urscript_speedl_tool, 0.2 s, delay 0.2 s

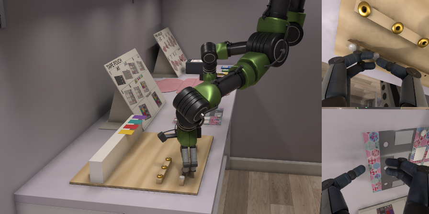R 207 532 1781, -4 98 -21, -19 -21 -96, 40, tips 0 -29 130, 12 28 130, -12 28 131. L 64 534 1094, 0 100 0, -12 0 99, 2, tips 0 10 129, 12 -12 132, -12 -6 129. Base. Camera 562, -1 29 96, 100 3 0

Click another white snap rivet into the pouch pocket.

speedl(in_tool([0.000, 0.000, 0.000, 0.00, 0.00, 0.00]), a=5) # right
rq_move(174) # right
set_thumb([0.000, 0.000, 0.000]) # right
set_index([0.000, 0.000, 0.000]) # right
set_middle([0.000, 0.000, 0.000]) # right
speedl(in_tool([-0.061, 0.129, -0.108, 0.00, 0.00, 0.09]), a=5) # left
rq_move(255) # left
set_thumb([0.000, 0.000, 0.000]) # left
set_index([0.000, 0.000, 0.000]) # left
set_middle([0.000, 0.000, 0.000]) # left
set_base([0.000, 0.000, 0.00])
